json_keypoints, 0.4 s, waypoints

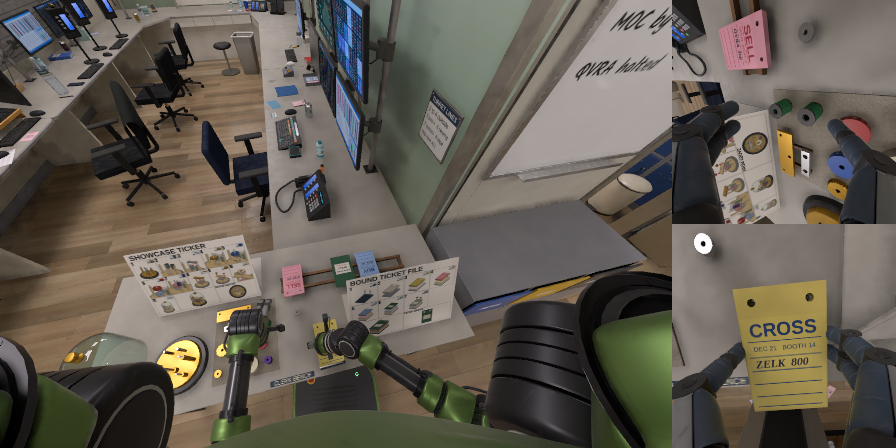R 244 12 80, 22 3 -98, 14 -99 0, 82, tips 0 -49 145, 12 50 147, -12 50 147. L 333 230 115, 57 2 -82, -82 5 -57, 98, tips 0 59 146, 12 -57 147, -12 -57 147. Base. Camera 104 -7 989, 58 -5 -81, -9 -100 0
{"right": {"points": [218.1, 8.7, 197.3, 237.2, 62.4, 80.0, 251.3, -38.5, 80.4], "thumb": [0.0, -48.8, 144.9], "index": [11.5, 50.2, 146.6], "middle": [-11.5, 50.3, 146.6]}, "left": {"points": [264.8, 227.5, 214.1, 284.6, 233.2, 82.0, 381.6, 226.8, 149.0], "thumb": [0.0, 58.5, 145.7], "index": [11.5, -56.6, 146.7], "middle": [-11.5, -56.7, 146.8]}, "base": [0.0, 0.0, 0.000]}

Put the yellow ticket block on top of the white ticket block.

{"right": {"points": [217.4, 8.8, 185.3, 237.6, 55.1, 68.1, 249.6, -31.2, 68.4], "thumb": [0.0, -24.8, 142.3], "index": [11.5, 30.1, 145.7], "middle": [-11.5, 30.2, 145.7]}, "left": {"points": [264.7, 227.4, 214.2, 284.3, 233.1, 82.0, 381.5, 226.7, 149.1], "thumb": [0.0, 58.8, 145.7], "index": [11.5, -57.4, 146.7], "middle": [-11.5, -57.5, 146.8]}, "base": [-0.1, 0.1, 0.000]}
